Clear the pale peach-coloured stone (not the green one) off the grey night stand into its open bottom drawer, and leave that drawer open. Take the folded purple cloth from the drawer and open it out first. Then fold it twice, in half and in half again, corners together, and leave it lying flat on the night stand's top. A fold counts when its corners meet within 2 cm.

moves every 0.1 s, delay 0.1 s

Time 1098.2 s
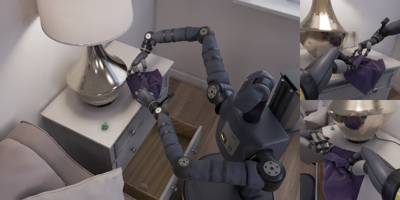C549 R492812561525579444407504464000t518544623i526553627m505544623r487615618l473559608e575754578 L499808529502560580580546463000t514458626i525452625m506448628r487427622l478458551e537787404

Rr499492504
Rr498492503
Rr498492502
Rr497497500
Rr497501498
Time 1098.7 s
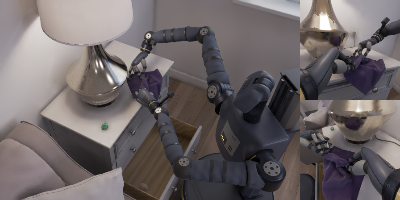C549 R492811561524579444407503464000t518544623i526553627m505544623r487610621l473559608e575753578 L499808529502560580580546463000t514458626i525452625m506448628r487427622l478458551e537787404

Rr496503497
Rr496504497
Rr497505498
Rr498502501
Rr500496503
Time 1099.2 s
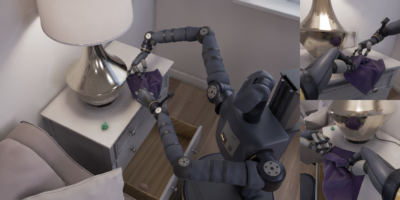C549 R492812561524579444407503464000t518544623i526553627m505544623r485615618l473559608e575754578 L499808529502560580580546463000t514458626i525452625m506448628r487427622l478458551e537787404

Rr502495504
Rr503494504
Rr503493504
Rr501493502
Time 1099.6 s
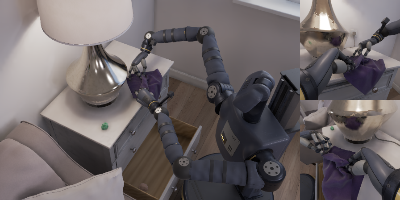C549 R492812561524579444407503464000t518544623i526553627m505544623r489613621l473559608e575753578 L499808529502560580580546463000t514458626i525452625m506448628r487427622l478458551e537787404

Rr498499499
Rr494505497
Rr492505496
Rr491504496
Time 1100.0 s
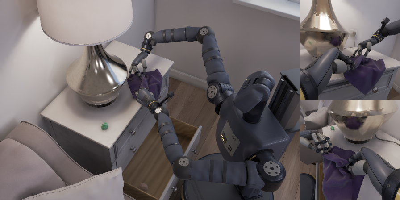C549 R492812561524579444407503464000t518544623i526553627m505544623r488612620l473559608e575754578 L499808529502560580580546463000t514458626i525452625m506448628r487427622l478458551e537787404

Rr492503497
Rr495500500
Rr499496504
Rr502495504
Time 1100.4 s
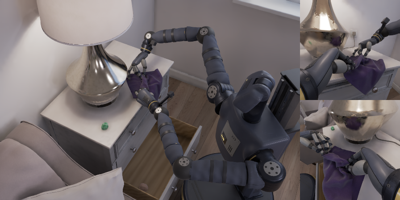C549 R492812561524579444407503464000t518544623i526553627m505544623r483616617l473559608e575754578 L499808529502560580580547463000t514458626i525452625m506448628r487427622l478458551e537787404

Rr505495504
Rr507493504
Rr507492503
Rr503493502
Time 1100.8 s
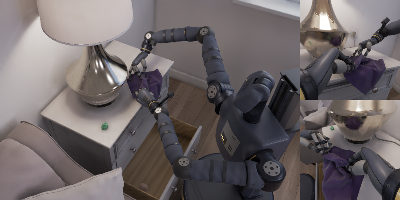C549 R492812561524579444407503464000t518544623i526553627m505544623r490611621l473559608e575754578 L499808529502560580580546463000t514458626i525452625m506448628r487427622l478458551e537787404

Rr498501499
Rr491505497
hold
Rr491505496
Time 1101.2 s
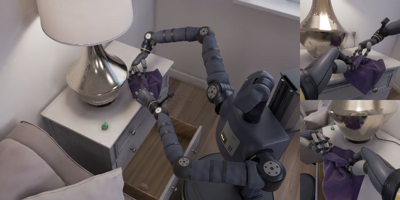C549 R492812561525579444407504464000t518544623i526553627m505544623r489611620l473559608e575754578 L499808529502560580580546463000t514458626i525452625m506448628r487427622l478458551e537787404

Rr491505496
Rr492505498
Rr496500501
Rr501495504
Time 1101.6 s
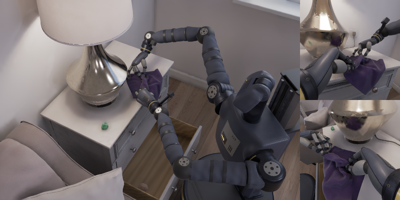C549 R492811561524579444407503464000t518544623i526553627m505544623r482617617l473559608e575754578 L499808529502560580580547463000t514458626i525452625m506448628r487427622l478458551e537787404

Rr505495504
Rr508495504
Rr508492504
Rr505491503
